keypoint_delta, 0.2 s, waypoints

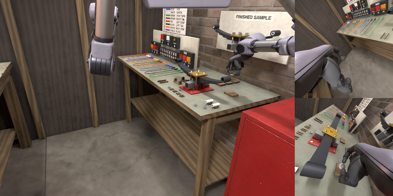R 477 345 1062, 0 100 0, -13 0 99, 8, tips 15 29 109, 22 61 110, 5 44 66, -11 40 58, -27 38 53. L -225 210 1110, 0 100 0, 8 0 -100, 38, tips 15 -10 115, 24 -82 117, 5 -43 74, -11 -40 66, -27 -38 59. Base. Camera 1353, 0 41 91, 100 1 0

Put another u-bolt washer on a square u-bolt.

R425491597510501511492501487t501505497i500495498m500501497r500501498l500501499 L499500500500500504501500495t499500500i500500500m500500500r500500500l500500500 B500500500
